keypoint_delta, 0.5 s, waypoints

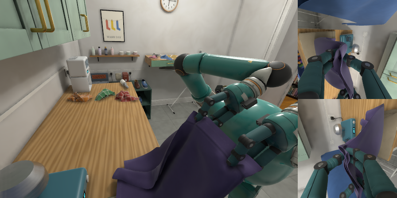R 154 214 311, -83 52 -22, 50 86 12, 0, tips 0 -11 145, 12 3 147, -12 3 146. L 180 231 193, -83 51 -21, -49 -86 -12, 0, tips 0 -6 141, 12 -22 146, -12 -21 145. Base. Camera 1433, 1 44 90, 100 -3 0

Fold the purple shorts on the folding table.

R522507505503507501504506501t500528483i500478487m500480488 L523508505503507502504507502t500482487i500520493m500518494 B500500500
